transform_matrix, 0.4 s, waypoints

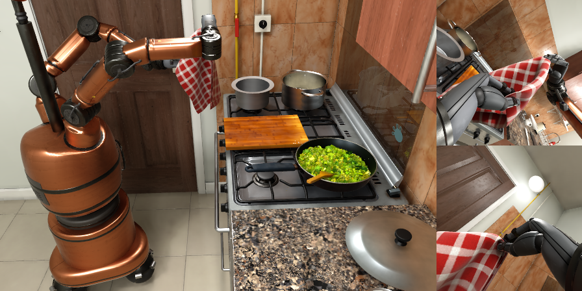R 476 -425 1343, 60 64 -49, 34 35 87, 0, tips 15 30 106, 18 43 106, 5 43 106, -10 39 102. L 419 -324 1214, -45 -84 31, -84 51 18, 0, tips 13 -31 106, 19 -43 106, 4 -43 106, -11 -41 103. Camera -450 -1411 1707, 58 60 -55, 70 -71 -3
right matrix: -0.728 0.337 0.597 0.476 0.686 0.352 0.637 -0.425 0.004 0.873 -0.487 1.343; gripper: 0.000; thumb: 0.015 0.030 0.106; index: 0.018 0.043 0.106; middle: 0.005 0.043 0.106; ring: -0.010 0.039 0.102
left matrix: 0.308 -0.840 -0.448 0.419 0.178 0.513 -0.840 -0.324 0.935 0.178 0.308 1.214; gripper: 0.000; thumb: 0.013 -0.031 0.106; index: 0.019 -0.043 0.106; middle: 0.004 -0.043 0.106; ring: -0.011 -0.041 0.103

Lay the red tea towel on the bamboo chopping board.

right matrix: -0.640 0.361 0.679 0.504 0.769 0.299 0.565 -0.446 0.001 0.883 -0.469 1.339; thumb: 0.018 0.070 0.084; index: 0.015 0.019 0.093; middle: 0.004 0.031 0.099
left matrix: -0.057 -0.941 -0.332 0.445 0.018 0.332 -0.943 -0.323 0.998 -0.060 -0.002 1.244; thumb: 0.018 -0.071 0.083; index: 0.014 -0.020 0.093; middle: 0.004 -0.032 0.100; ring: -0.010 -0.039 0.102
